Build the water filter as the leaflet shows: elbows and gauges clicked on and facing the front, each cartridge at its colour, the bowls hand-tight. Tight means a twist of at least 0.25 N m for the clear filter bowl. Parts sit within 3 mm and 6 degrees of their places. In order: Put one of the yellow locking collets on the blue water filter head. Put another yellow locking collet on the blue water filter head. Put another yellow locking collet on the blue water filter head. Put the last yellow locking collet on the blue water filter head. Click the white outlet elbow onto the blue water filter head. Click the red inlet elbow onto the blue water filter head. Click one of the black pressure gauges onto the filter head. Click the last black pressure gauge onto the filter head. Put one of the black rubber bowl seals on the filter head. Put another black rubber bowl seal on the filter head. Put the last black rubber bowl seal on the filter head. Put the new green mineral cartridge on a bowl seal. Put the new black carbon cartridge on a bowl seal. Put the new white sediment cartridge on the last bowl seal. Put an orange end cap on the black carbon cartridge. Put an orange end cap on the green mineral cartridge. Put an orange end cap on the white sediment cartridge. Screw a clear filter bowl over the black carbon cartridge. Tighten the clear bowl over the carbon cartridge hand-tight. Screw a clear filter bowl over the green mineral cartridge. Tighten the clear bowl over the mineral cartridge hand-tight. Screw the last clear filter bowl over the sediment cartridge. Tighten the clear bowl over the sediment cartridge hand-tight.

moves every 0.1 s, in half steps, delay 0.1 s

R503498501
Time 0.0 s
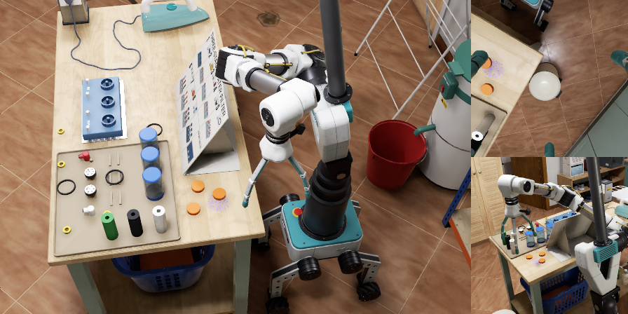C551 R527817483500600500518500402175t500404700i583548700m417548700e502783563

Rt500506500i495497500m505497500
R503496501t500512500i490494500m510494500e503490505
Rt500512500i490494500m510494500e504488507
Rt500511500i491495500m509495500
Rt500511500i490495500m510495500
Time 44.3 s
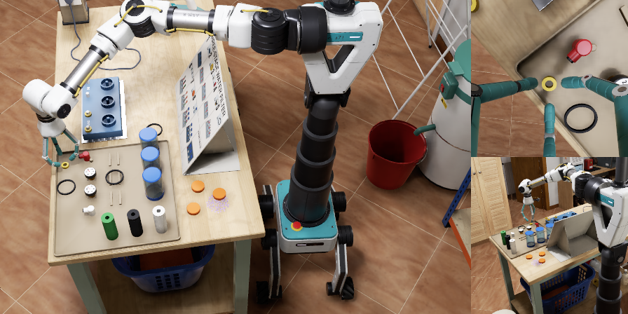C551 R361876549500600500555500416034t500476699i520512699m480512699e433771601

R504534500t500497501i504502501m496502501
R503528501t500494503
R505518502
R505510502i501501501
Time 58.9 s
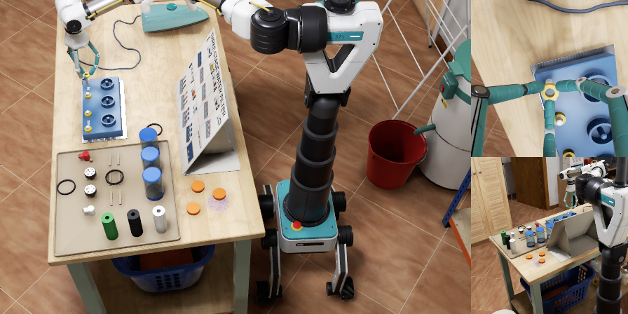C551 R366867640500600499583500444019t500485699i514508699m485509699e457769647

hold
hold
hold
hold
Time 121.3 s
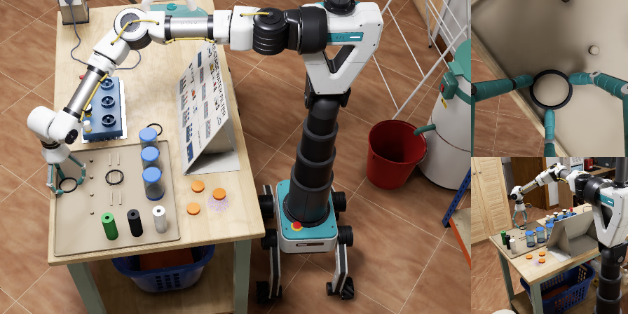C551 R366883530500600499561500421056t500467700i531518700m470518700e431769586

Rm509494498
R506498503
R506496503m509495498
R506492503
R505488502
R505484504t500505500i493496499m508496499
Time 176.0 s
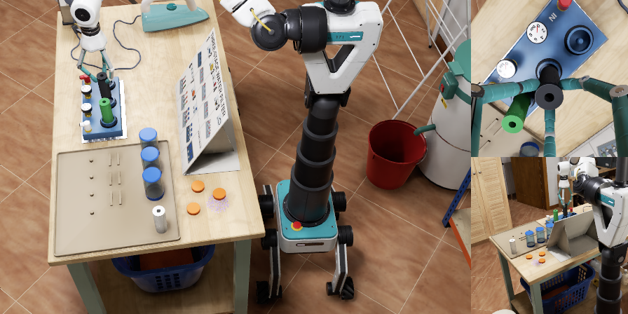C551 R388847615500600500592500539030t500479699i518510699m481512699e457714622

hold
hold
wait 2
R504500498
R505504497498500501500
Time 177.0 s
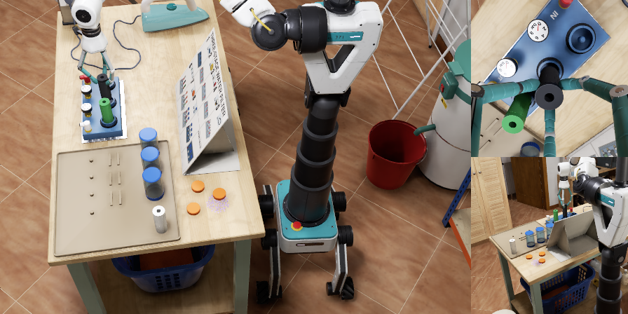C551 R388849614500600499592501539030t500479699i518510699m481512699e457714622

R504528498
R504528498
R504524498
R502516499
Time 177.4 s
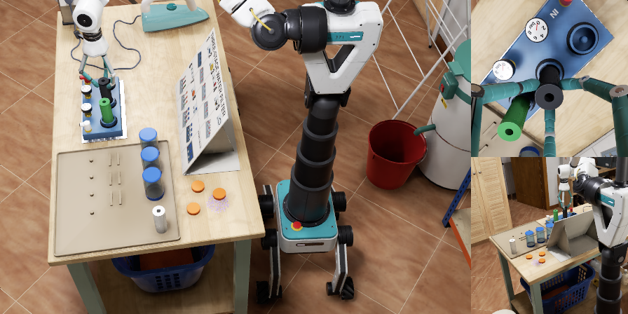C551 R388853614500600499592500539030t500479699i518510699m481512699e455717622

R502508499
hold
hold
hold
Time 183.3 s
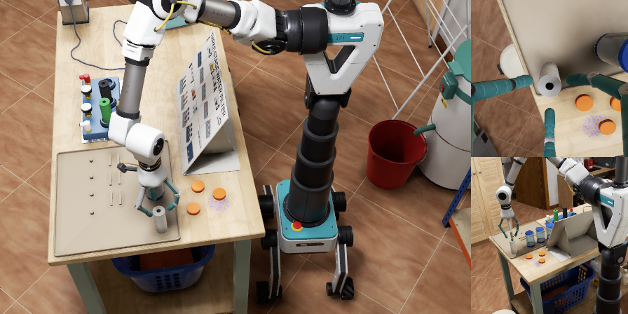C551 R446855490500600500560500580051t500468699i528516699m472516699e459709543

R500538504
R502530504
R502520504
R504510503
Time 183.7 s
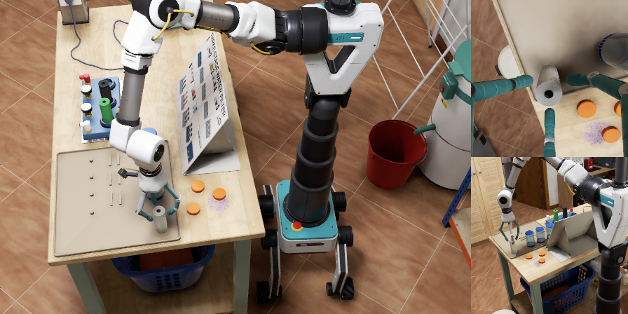C551 R446862490500600500560500580051t500468699i528516699m472516699e457714540

hold
hold
hold
Rt500502500i498499500m502498500
Rt500504500i496498500m504497500
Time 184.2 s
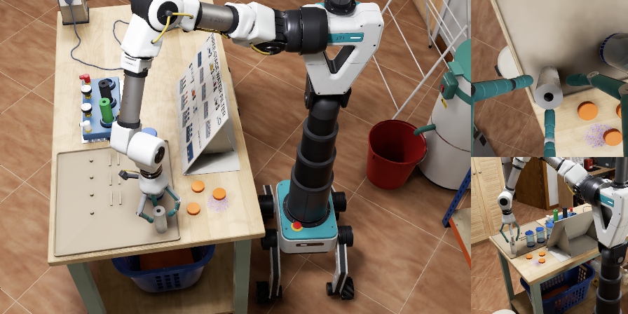C551 R446863490500600500560500580051t500468699i528516699m472516699e456715540

hold
Rt500504500i496498500m504498500
Rt500504500i496498500m504498500
Rt500504500m504498500
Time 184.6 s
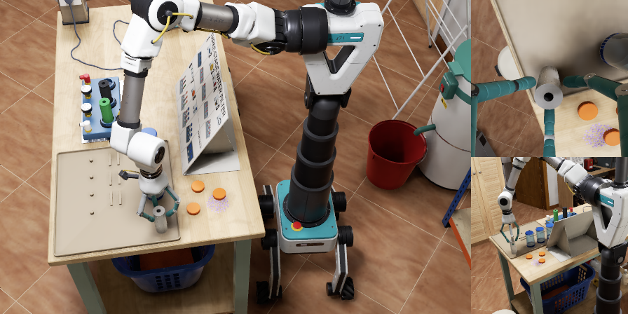C551 R446863490500600500560500580040t500473699i523513699m477513699e456715540

Rt500504500i496498500m504498500
Rt500504500i497498500m504498500
Rt500504500i497498500m500499500
Rt500499500i501500500m499500500
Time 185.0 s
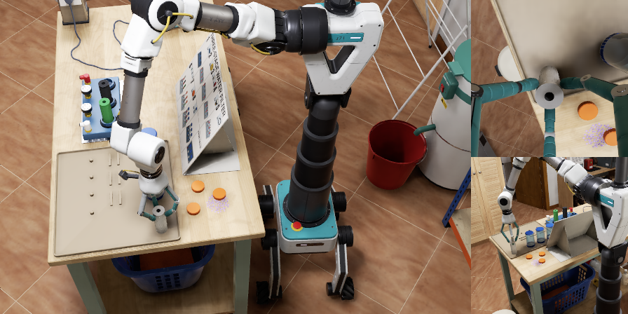C551 R446863490500600500560500580032t500477699i520511699m481512700e456715540

Rt500503499i495497499m506496498
Rt500507498i490494497m512493496
Rt500506499i493496498m508495498
R501494502t500507498i492496497m508495497
R501486502t500507498i491495497m509495497
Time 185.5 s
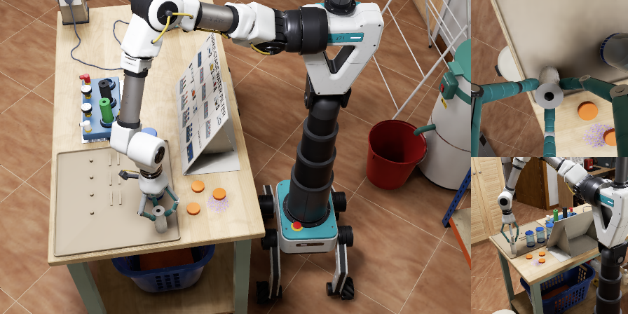C551 R446863490500600500560500580031t500478699i519510699m481511699e456715540

R501476502
R500466504m509494497
R489454510500502500500
R472444519500504500500
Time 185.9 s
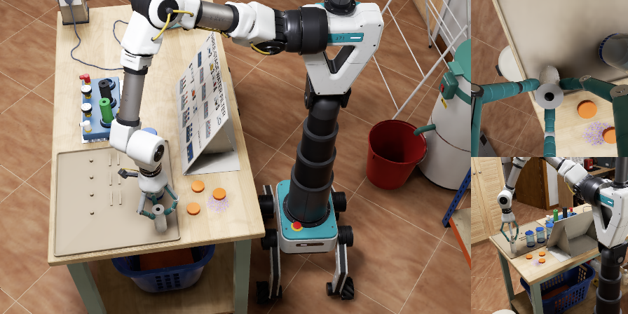C551 R446861490500600500560500580030t500478699i518511699m481511699e457713541

R439436539500506500500
R411434558500510500500
R384438577500512500500
R371444590500514500500
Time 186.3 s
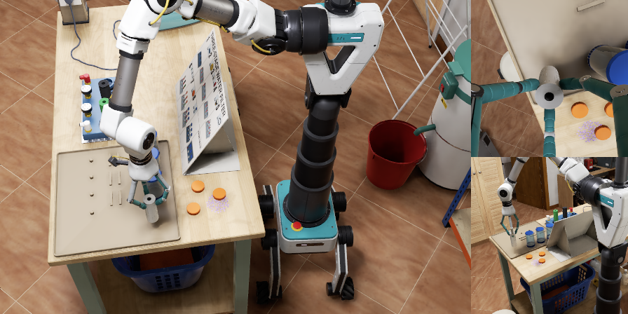C551 R438852495500600500563500578030t500478699i518511699m481511699e456708550

R366450602501514502500
R369456612503514501500
R374458621503514501500e478510579
R379460627501516502500e481512576
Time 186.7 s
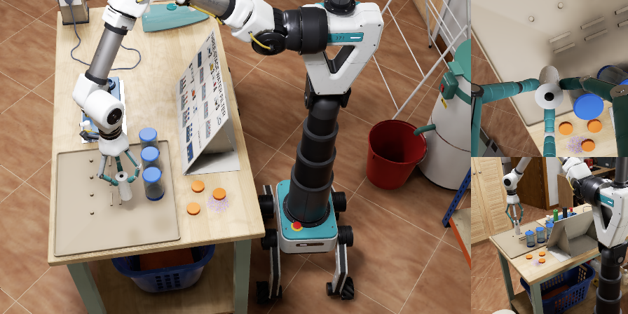C551 R417844510501600499569500573030t500478699i518511699m481511699e452708566

R386462635501516502500e485512574
R393464640501516502500e485516574
R402466649501514502500e489516574
R412468655501514502500e491516573
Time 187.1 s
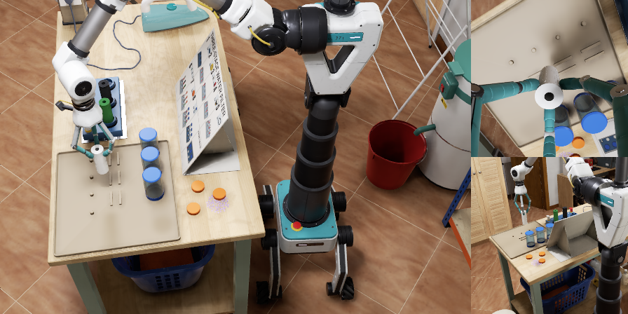C551 R397838530501600500575500567030t500478699i518511699m481511699e450708580

R425470662501514502500e495514573
R436470665500516500500
R447472670500516500500
R460472673500516500500
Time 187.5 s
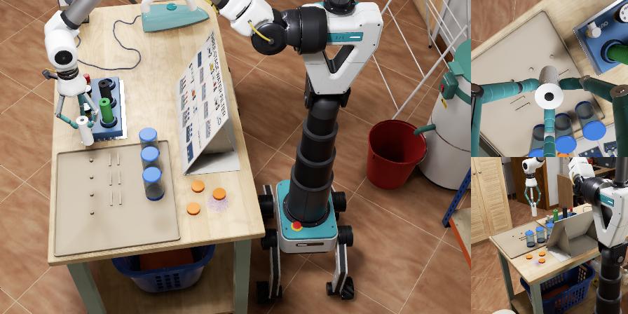C551 R384833555500600499580500560030t500478699i518511699m481511699e451708592

R473472677503516501500
R483470678503516501500
R495470679503516501500
R506470678501516502500
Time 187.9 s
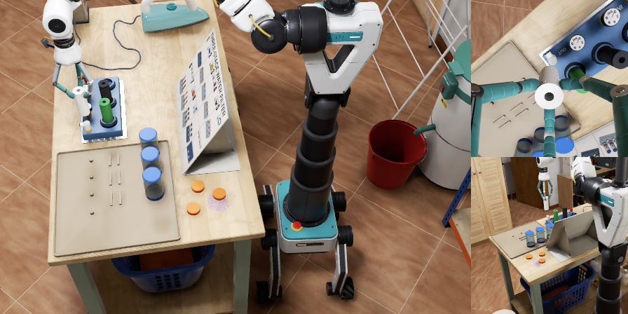C551 R378829583500600499585500553030t500478699i518511699m481511699e454708606

R516476677500514500500
R523484678502514499500i492494497
R531506671502514499500
R537534659502514499500
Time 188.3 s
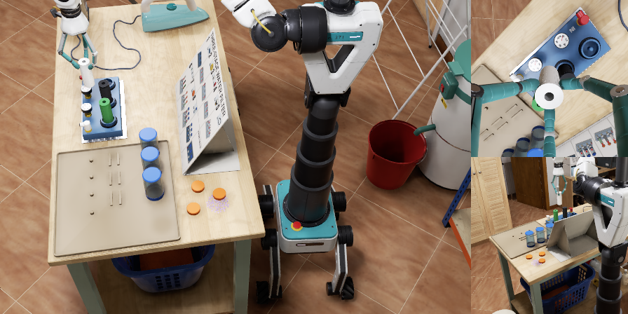C551 R379825612500600499589500546030t500478699i518511699m481511699e460708619

R532570625503512501500
R525594586503508501500
R514596544t500508498i491494497
R508582519
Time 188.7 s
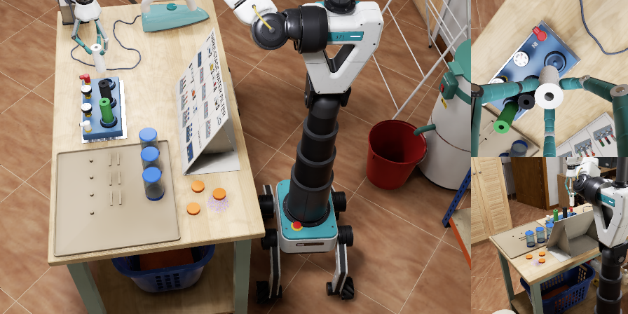C551 R384834635500600499592500540030t500478699i519510699m481511699e463714630

R505558504t500507498i492495498m509495498
R504536500
R504518498
R505508497
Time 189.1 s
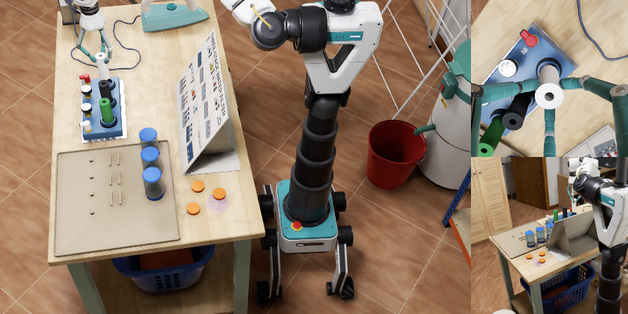C551 R384846637500600500592500539030t500478699i519510699m482511699e460720632

R504502498
hold
hold
hold
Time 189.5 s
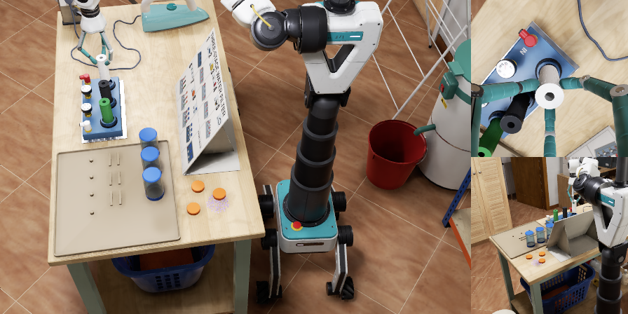C551 R384847637500600500592500539030t500478699i519510699m482511699e460721633

Ri491494497m508493497
R503496496
R503496494
hold
R503496494
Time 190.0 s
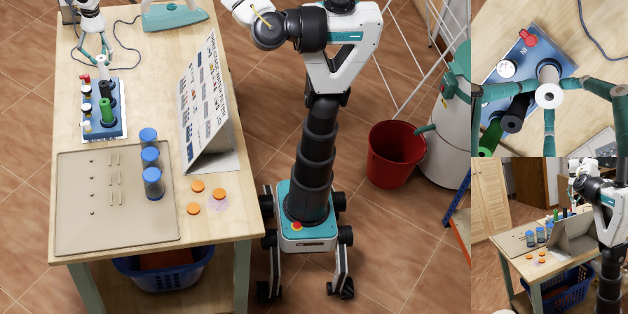C551 R384847637500600500592500539030t500478699i519510699m481511699e460721632

R504496495
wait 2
R504498498
R505500497499500498500
R505504497
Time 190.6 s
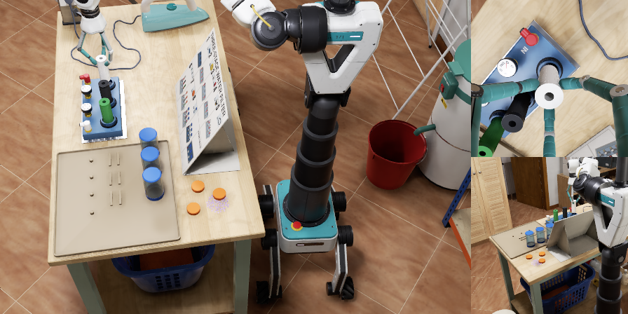C551 R384847637500600500592500539030t500478699i519510699m481511699e460721632

R505508497
R504512498
R504518498
R504524498
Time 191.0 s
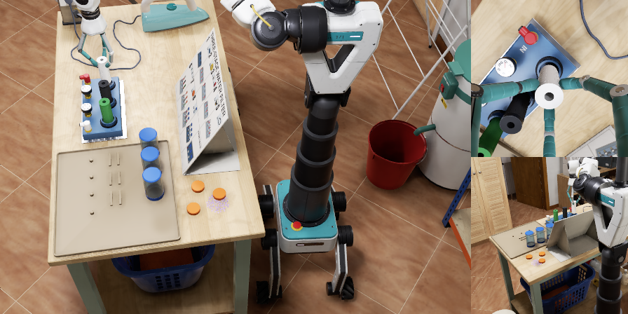C551 R385849636501600500592499539030t500478699i519510699m481511699e459722632

R504528498
R504530498
R504524498
R504516498
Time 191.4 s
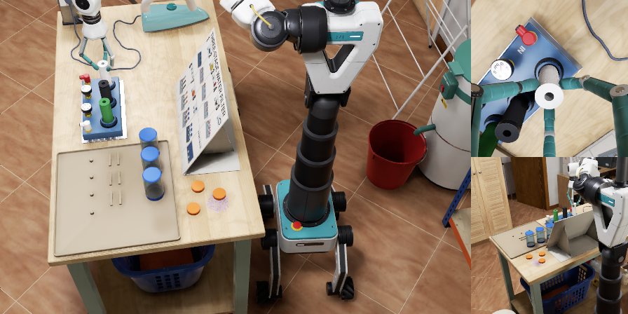C551 R385854637501600500592499539030t500478699i519510699m481511699e458725633

R503508496
hold
R504500498
Rt500508498i490494497m510494497
Rt500509497i489494496m511493496
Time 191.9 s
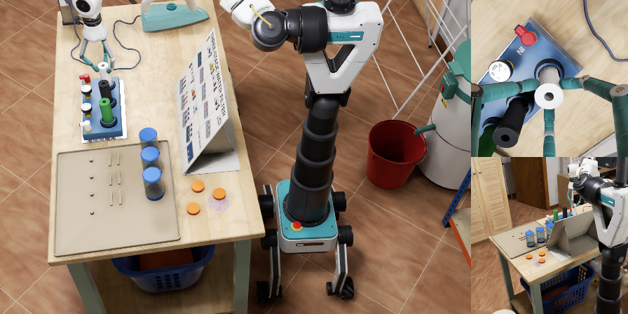C551 R385856636501600500592499539030t500478698i518510699m481511699e457726633

Rt500511497i487493496m513492496
Rt500505499i494496498m506496498
R504498498t500500501i500500501m500500501
R504496498t500499500i501500500m499501500
Rt500498500i502501500m499501500
R504494498t500498500m498501500
Rt500497500i502501500m498501500
R504490498t500492500i508505500m492505500
R504486498t500491500i510506500m491505500
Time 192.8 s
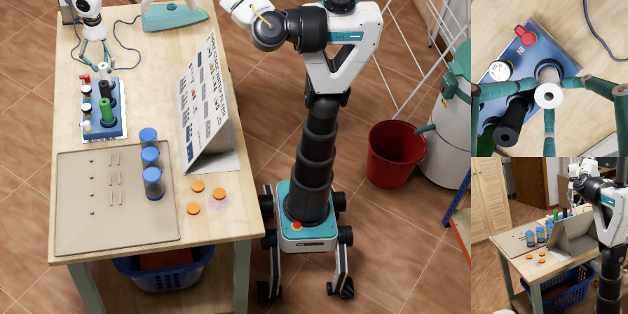C551 R385855636501600500592499539037t500474699i521512699m478512700e457726633

R504470498t500493500
R503450496
R503424485500496500500m499501500
R506402468500486500500
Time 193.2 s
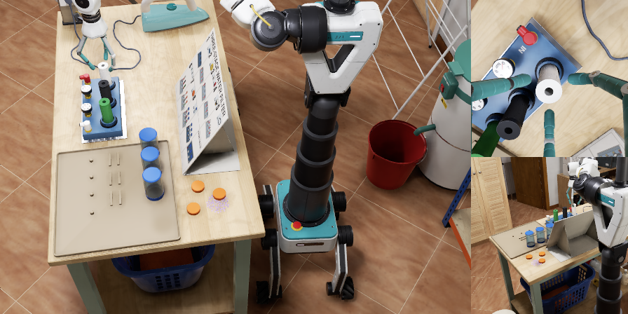C551 R385851636501600500592499539057t500465699i531517699m470517700e458724633

R509398436500472500500
R512410403500456500500
R518438380500446500500
R522466366499440498500
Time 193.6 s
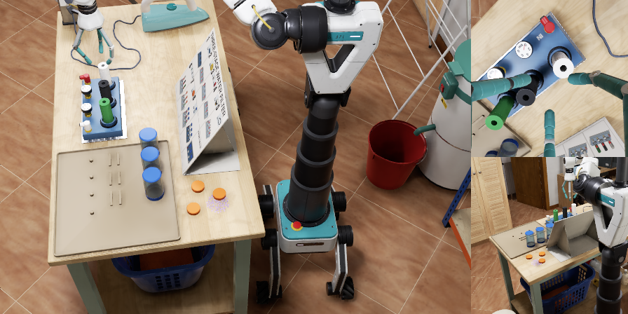C551 R386836626500600500585500553057t500465699i531517699m470518700e462714629

R528488363497438499500
R529502362498436501500
R535510364498436501500
R542512365500436500500
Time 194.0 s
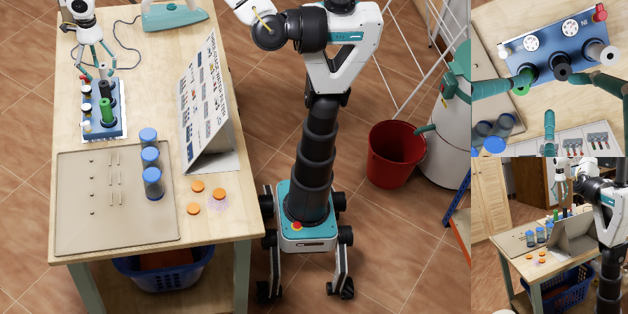C551 R389834605500600500561500579057t500465699i531517699m470518700e463709624

R549514366500436500500
R555514369500436500500
R562514373498436501500e477502460
R566512377498438501500
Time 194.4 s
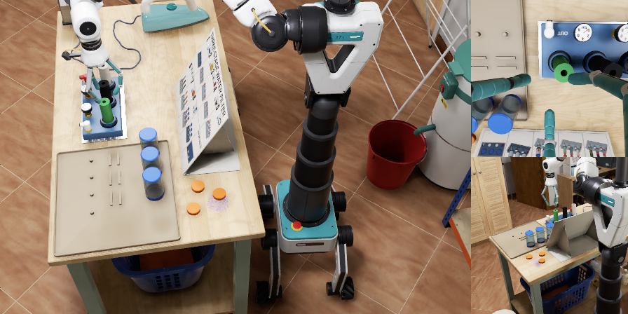C551 R396837584500600501530499595057t500465699i531517699m470518700e460708618

R573514380497438499500
R578514382499438498500
R585514387499436498500
R590514392500436500500
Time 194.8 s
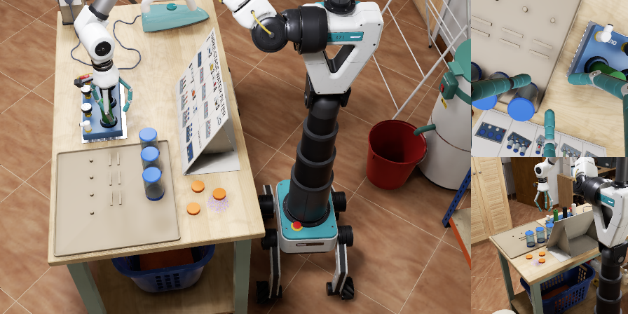C551 R408839564500600500495500600057t500465699i531517699m470518700e458706612

R593514394500436500500
R595516398500436500500
R599516400499438498500
R601518404499438498500
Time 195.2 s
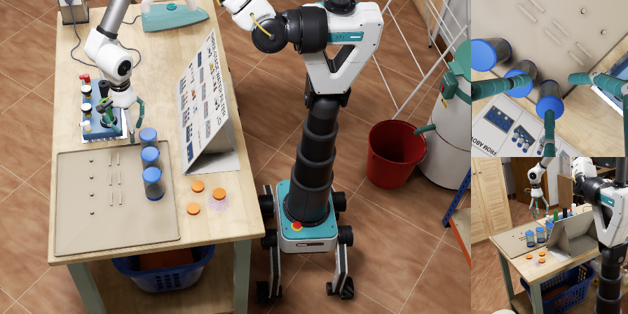C551 R422842547500600501460499592057t500465699i531517699m470518700e456706605

R602518406497438499500
R604520407498436501500
R607522407500436500500
R608524409500436500500
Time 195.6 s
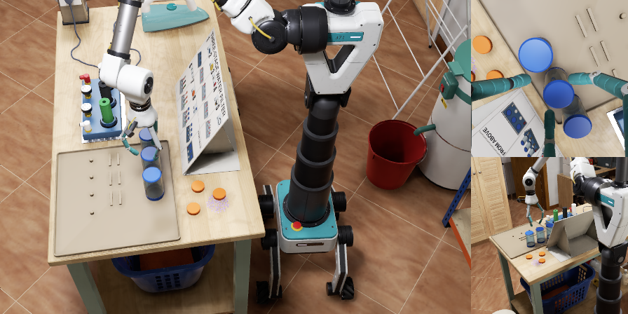C551 R438845532500600500431500573057t500465699i531517699m470518700e452708596

R612528416499438498500
R616530425499438498500e467546420
R623534442499436498500e471546418
R631538461499436498500e474548421
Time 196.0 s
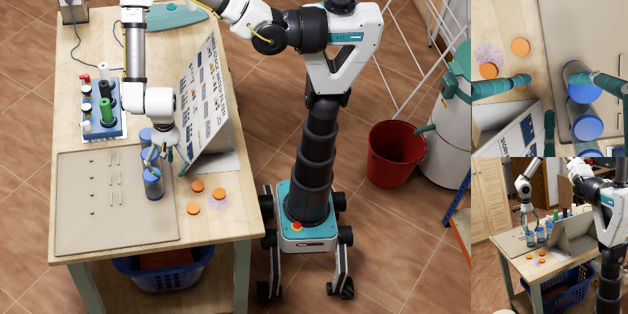C551 R455850518500600501410500545057t500465699i531517699m470518700e446713583

R635546485497436499500e475552427
R635556512497438499500
R626566533498442501500
R608576542500448500500
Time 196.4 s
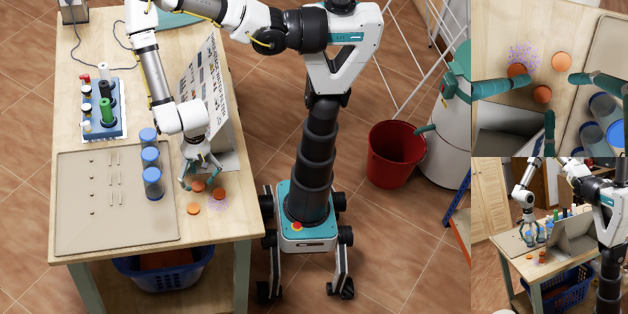C551 R476858516500600500401500510057t500465699i531517699m470518700e443721570

R582578540500460500500
R555572527499472498500
R532558517
R516540509
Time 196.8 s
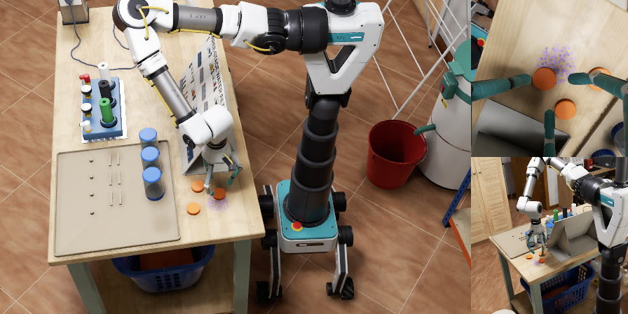C551 R489870521500600500401500488057t500465699i531517699m470518700e437736561

R507522505
R504510503
hold
hold
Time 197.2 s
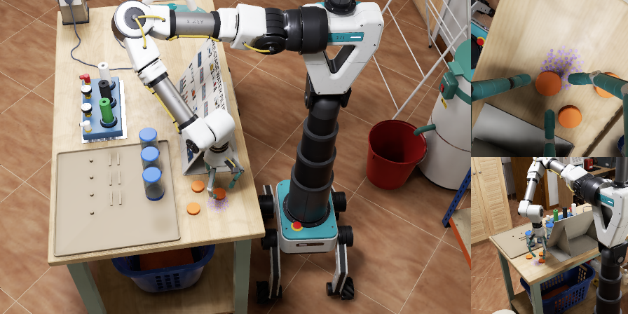C551 R490875522500600500401500487057t500465699i531517699m470518700e435744561

hold
hold
R504498503
R505498504
R504500507
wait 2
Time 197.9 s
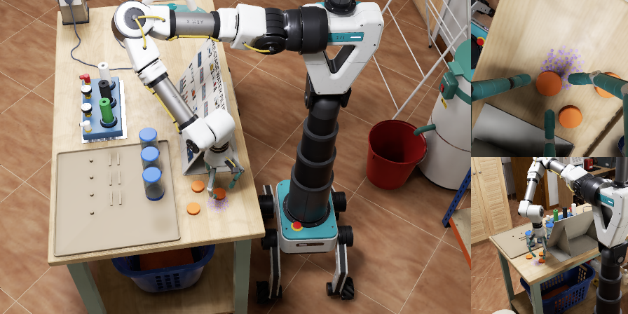C551 R490875522500600500401500487057t500465699i531517699m470518700e435744561

hold
R504500503
R504510503
R503522505
R503534505
